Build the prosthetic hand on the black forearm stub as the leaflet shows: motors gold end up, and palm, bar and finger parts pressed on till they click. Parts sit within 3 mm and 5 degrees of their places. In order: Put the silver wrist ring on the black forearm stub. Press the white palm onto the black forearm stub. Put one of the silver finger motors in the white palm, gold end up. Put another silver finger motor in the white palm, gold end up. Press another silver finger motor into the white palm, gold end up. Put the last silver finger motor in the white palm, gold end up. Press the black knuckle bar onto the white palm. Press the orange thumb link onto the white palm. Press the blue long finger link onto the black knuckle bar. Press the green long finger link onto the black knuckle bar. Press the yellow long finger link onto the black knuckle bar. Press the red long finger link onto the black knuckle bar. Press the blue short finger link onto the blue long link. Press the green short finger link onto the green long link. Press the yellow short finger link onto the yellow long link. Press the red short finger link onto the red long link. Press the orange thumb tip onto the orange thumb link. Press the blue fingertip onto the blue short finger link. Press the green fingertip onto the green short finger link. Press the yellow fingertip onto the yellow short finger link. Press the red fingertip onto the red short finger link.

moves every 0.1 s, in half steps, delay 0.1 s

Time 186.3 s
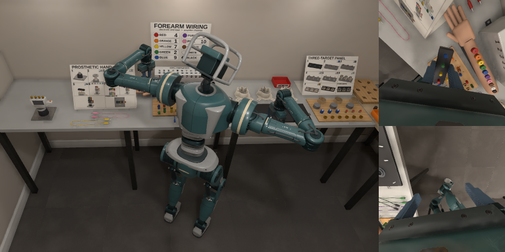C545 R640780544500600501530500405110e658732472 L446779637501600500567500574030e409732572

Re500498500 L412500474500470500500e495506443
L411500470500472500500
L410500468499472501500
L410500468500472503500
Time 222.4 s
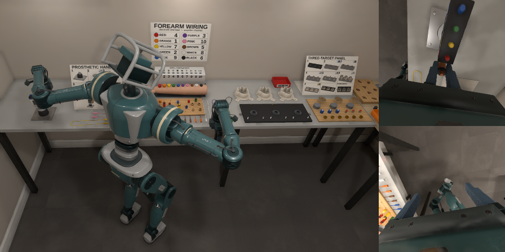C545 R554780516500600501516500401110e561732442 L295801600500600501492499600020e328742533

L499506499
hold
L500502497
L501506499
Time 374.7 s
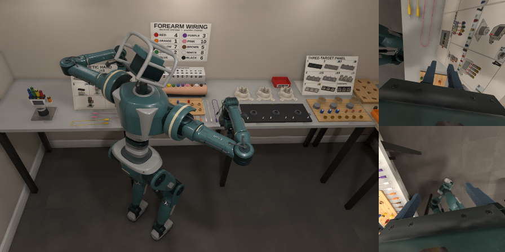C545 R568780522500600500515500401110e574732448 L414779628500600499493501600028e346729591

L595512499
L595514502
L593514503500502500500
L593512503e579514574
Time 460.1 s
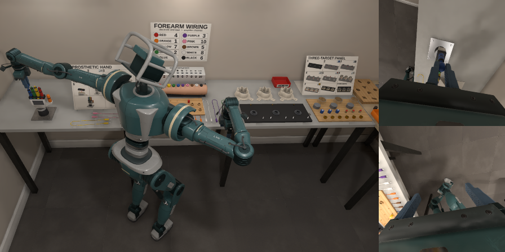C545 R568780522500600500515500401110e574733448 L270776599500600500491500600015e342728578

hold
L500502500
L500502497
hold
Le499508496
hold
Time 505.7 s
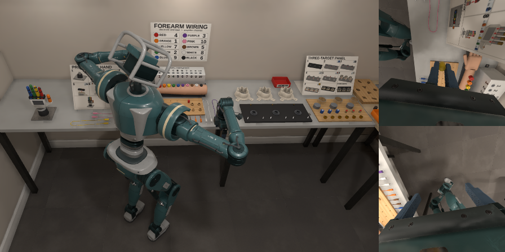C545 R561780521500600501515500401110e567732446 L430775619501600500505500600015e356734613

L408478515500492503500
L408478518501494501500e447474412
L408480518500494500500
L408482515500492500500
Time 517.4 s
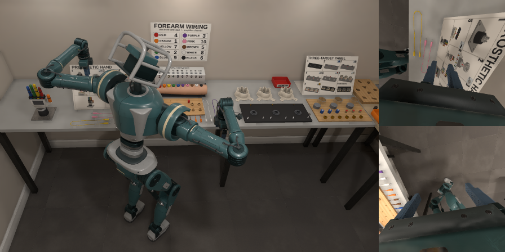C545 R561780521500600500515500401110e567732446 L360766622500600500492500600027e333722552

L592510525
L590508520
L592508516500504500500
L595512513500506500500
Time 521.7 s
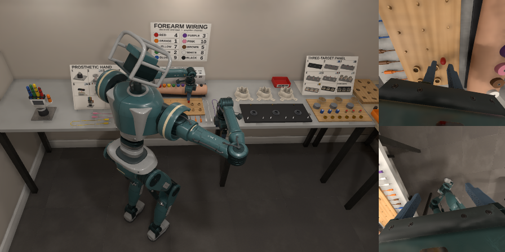C545 R561780521500600500515500401110e567731446 L520820644501600500522500597027e450755619

L501508504
L501510504
L503512503
L503512503
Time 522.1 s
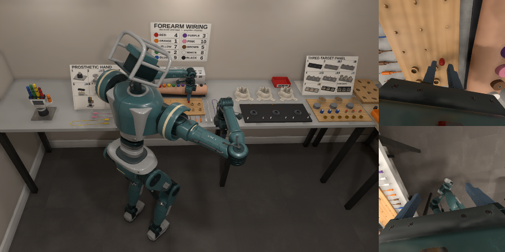C545 R561780521500600500515500401110e567731446 L520822644500600500522500597027e451756618

L501512501
L500512500
L500512500
L500512500
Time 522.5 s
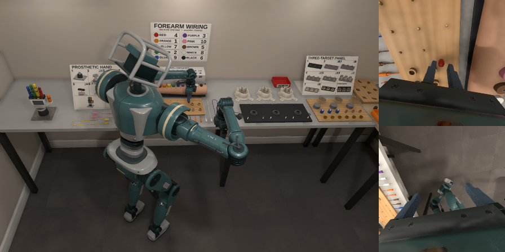C545 R561780521500600500515500401110e567731446 L520824645500600500522500597027e452757617

L500512500
L500512500
L501510499
L501510499
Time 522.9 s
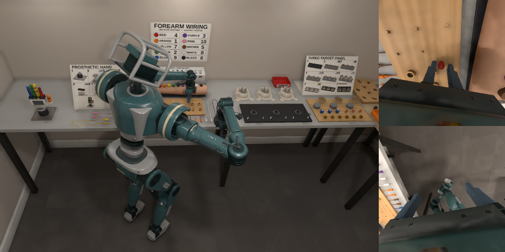C545 R561780521500600500515500401110e567731446 L520827645500600500522500597027e453758616

L500508500
L499508501
L500506500
hold
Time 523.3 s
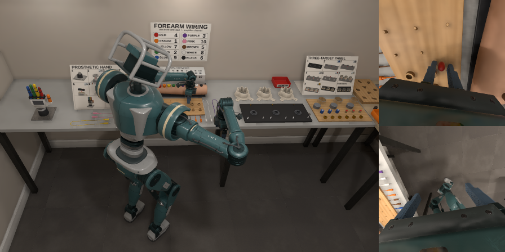C545 R561780521500600500515500401110e567731446 L520829645500600500523500597027e453758615

hold
hold
L500500500500500500473
hold
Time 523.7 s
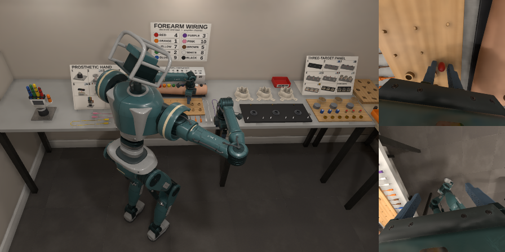C545 R561780521500600500515500401110e567731446 L521829645500600500523500597026e453758615

hold
hold
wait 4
L500496500
L500490500
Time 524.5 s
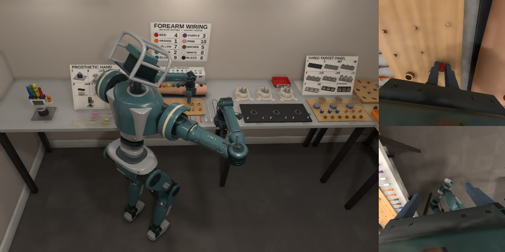C545 R561780521500600500515500401110e567731446 L521829645500600500522500597015e453758615

L499486501
L499484501
L500482500
L500482500
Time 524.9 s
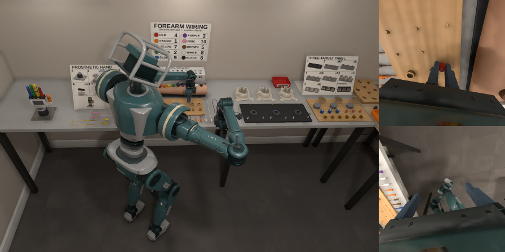C545 R561780521500600500515500401110e567731446 L520827645501600500522500597015e452758616

L500484500
L500486500
L500478500
L500466500
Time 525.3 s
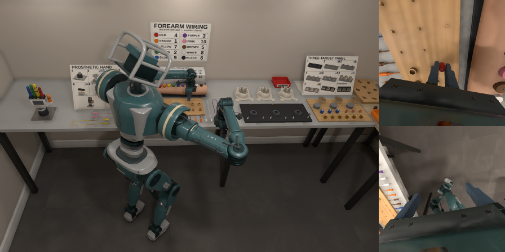C545 R561780521500600500515500401110e567731446 L520823645501600500523500597015e451756617

L493446499
L484432496
L462430493499496501500
L442434487499494501500
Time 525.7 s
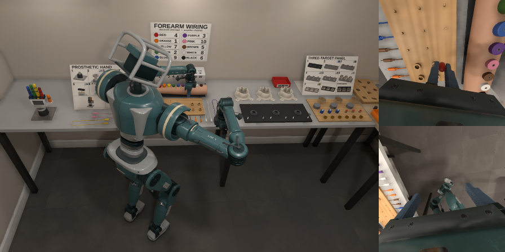C545 R561780521500600500515500401110e567731446 L519812644501600500523500597015e447752621

L427444483499494501500
L421452480499494501500
L420456478499494501500
L421456477499494501500
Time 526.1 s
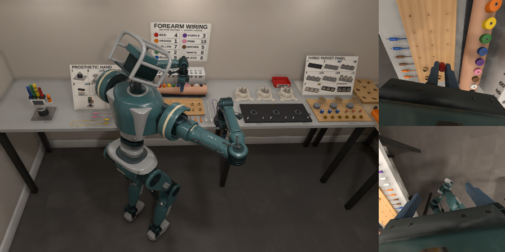C545 R561780521500600501515500401110e567731446 L505800641500600500518500598015e431749629

L420456478499494501500
L417456481499492501500
L417458481499492501500
L417460481497494500500
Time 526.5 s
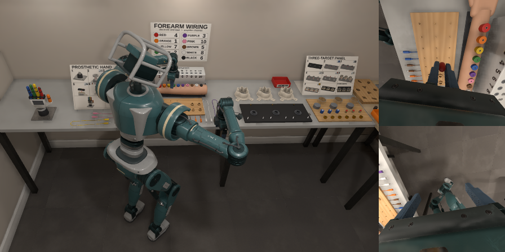C545 R561780521500600501515500401110e567731446 L487790637500600500513500599015e413747632

L415462482497494500500
L414464484499494501500
L411468487499494501500
L410470488499494501500
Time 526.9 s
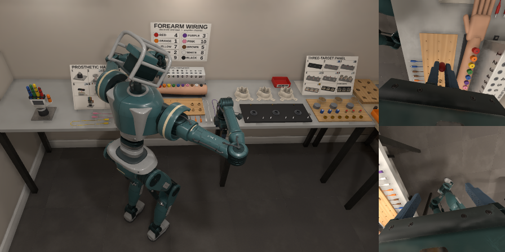C545 R561780521500600501515500401110e567731446 L469782633501600500509500600015e396744632

L405472489499494501500
L407474491499494501500
L408478492
L408482495500496500500
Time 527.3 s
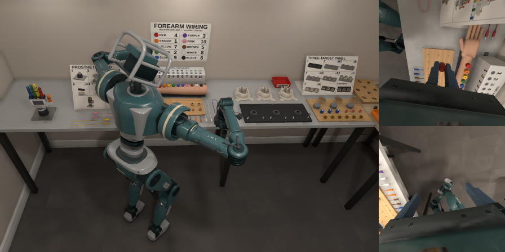C545 R561780521500600501515500401110e567731446 L450776631500600500505500600015e377740626

L408486495500494500500
L410488494499494501500
L410488494499496501500
L408486495500496500500
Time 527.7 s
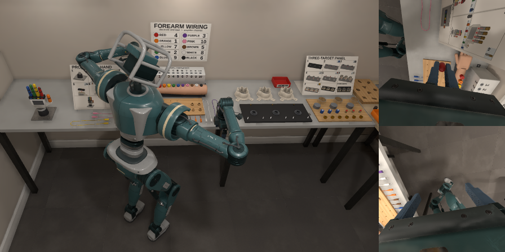C545 R561780521500600501515500401110e567731446 L430772630500600500501500600015e358734615

L405484495500494500500e431472416
L407486494500494500500
L405486492499494501500
L405488489499496501500
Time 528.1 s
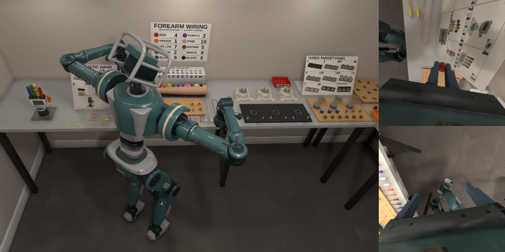C545 R561780521500600501515500401110e567732446 L410769629501600500497500600015e343728596

L405490489500496500500
L405492489500494500500e471488408
L405492487
L407492485
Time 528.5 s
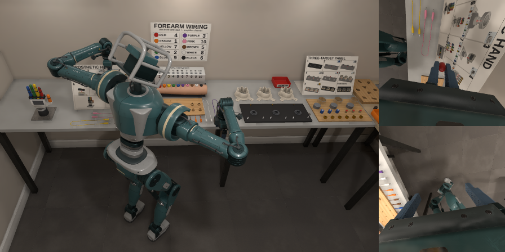C545 R561780521500600501515500401110e567732446 L390767626501600500493500600015e335723576

L407496482500498503500
L408498481
L408498481e498504432
L408498478500500500500
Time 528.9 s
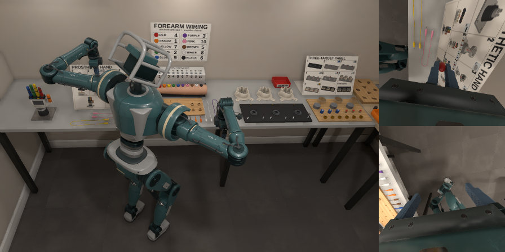C545 R561780521500600500515500401110e567732446 L370766623500600500492500600015e333722559

L411498475
L410498474
L407500474e506508455
L405502473
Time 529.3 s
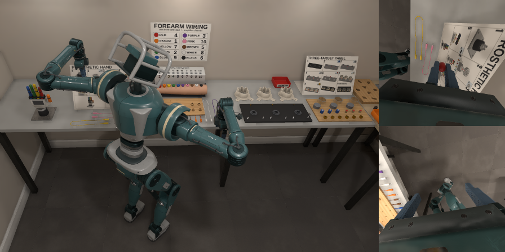C545 R561780521500600501515500401110e567732446 L350766618501600500492500600015e333723546

L408504473
L410502471
L410500471
L408500473e503506486
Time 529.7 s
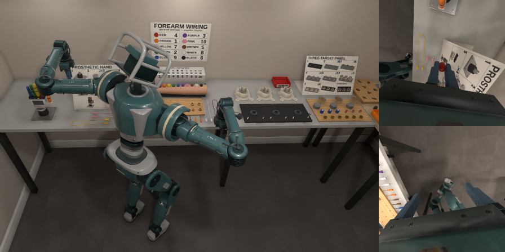C545 R561780521500600501515500401110e567732446 L330766612501600500492500600015e335724538

L408502473
L408504475
L410502474
L410500474
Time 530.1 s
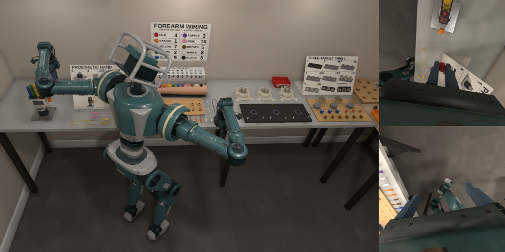C545 R561780521500600501515500401110e567732446 L310767606501600500492500600015e335725537

L417500478
L427502483
L445502487
L462502490
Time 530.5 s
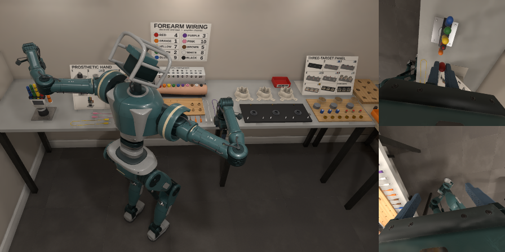C545 R561780521500600501515500401110e567732446 L293767601501600500492500600015e334724540

L480502494
hold
hold
hold
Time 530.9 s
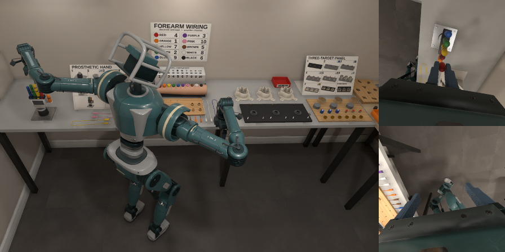C545 R561780521500600500515500401110e567732446 L287767600500600500492500600015e334723542

hold
L500504500
L499508501
L499514501e497514503
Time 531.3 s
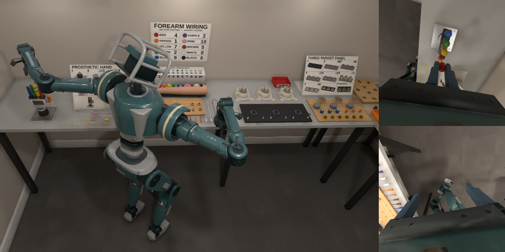C545 R561780521500600500515500401110e567732446 L287768600500600500492500600015e334723542

L499518501
L499518501
L500518500
L500516500
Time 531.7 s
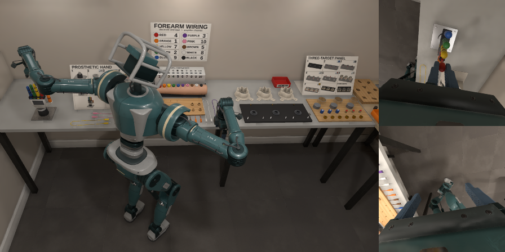C545 R561780521500600500515500401110e567732446 L287771600500600500492500600015e334726542

L497512500
L499506501
hold
hold
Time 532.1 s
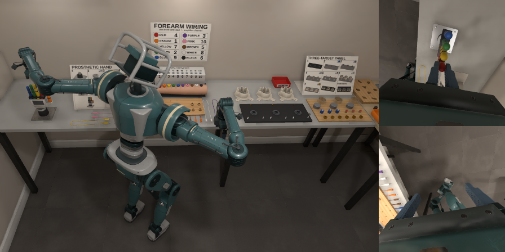C545 R561780521500600501515500401110e567732446 L287774600500600500492500600015e333727542

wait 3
L501502499
L501504499
L500504500
L500506500
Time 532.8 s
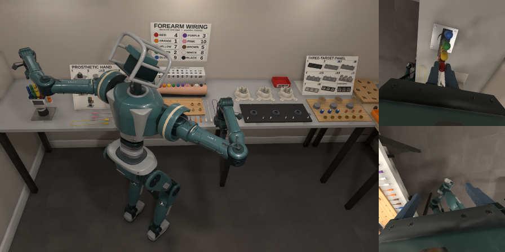C545 R561780521500600500515500401110e567732446 L287774600500600500492500600015e334727542

L501506501
L500506500
L500506500
L500508500
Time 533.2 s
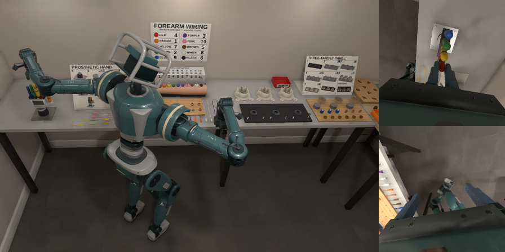C545 R561780521500600500515500401110e567732446 L287775600500600500492500600015e333728542

L500508500
L500506497
L499508499
L499512499
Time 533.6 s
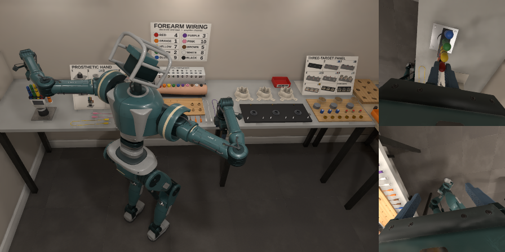C545 R561780521500600501515500401110e567732446 L287776600500600500492500600015e334728542

L500514500
L500516500
L497502500
hold
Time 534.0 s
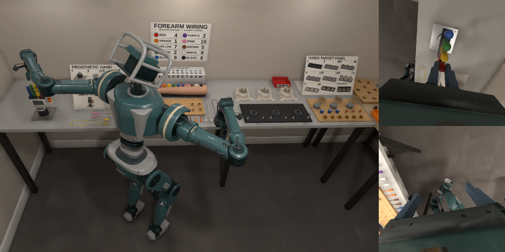C545 R561780520500600501515501401110e567732446 L287776600500600500492500600015e334728541

hold
hold
hold
hold
L503502500
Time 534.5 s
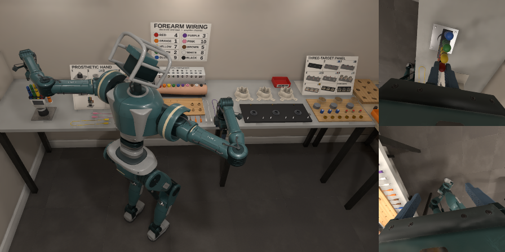C545 R561780521500600500515500401110e567732446 L287776600500600500492500600015e333728542

L503506500
L503510500
L503512500
hold
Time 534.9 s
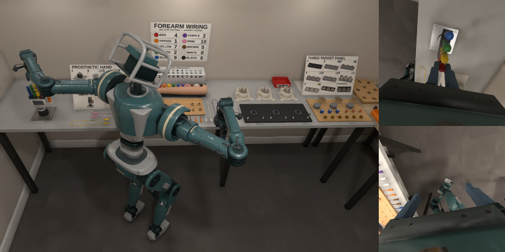C545 R561780521500600501515500401110e567732446 L287777600500600500492500600015e334728541

hold
L503510500
hold
hold
L503510500
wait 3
L501512501
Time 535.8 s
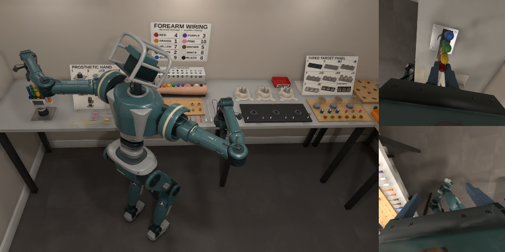C545 R561780520500600501515500401110e567732446 L287777600499600500492500600015e334728541

hold
L501510501
L501510501
L501512501
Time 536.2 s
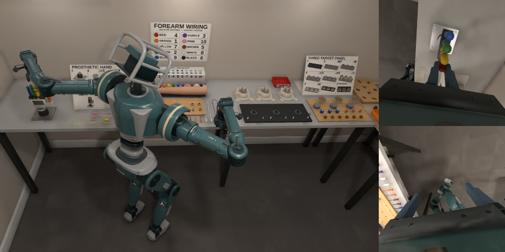C545 R561780520500600501515500401110e567732446 L287778600500600500492500600015e333729542

hold
L501512501
L501514501
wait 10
L499504501500500500500
L500508500
L501512501500500497500
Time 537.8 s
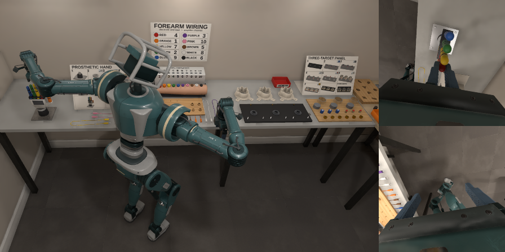C545 R561780520500600500515500401110e567732446 L287778600499600500492500600015e334729542

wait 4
L501510501
hold
hold
L501508501
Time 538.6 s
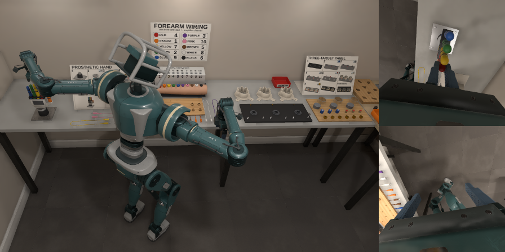C545 R561780520500600501515500401110e567732446 L287778600500600500492500600015e333729542

hold
hold
L501506501
hold
hold
L503504500
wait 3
L501502499
hold
hold
L501500501
hold
hold
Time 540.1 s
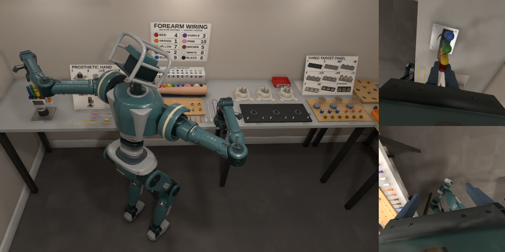C545 R561780521500600500515500401110e567732446 L287778600500600500492500600015e333728542

hold
hold
L501498501
hold
hold
hold
L503496500
hold
hold
L501498499
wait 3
L500500500
hold
hold
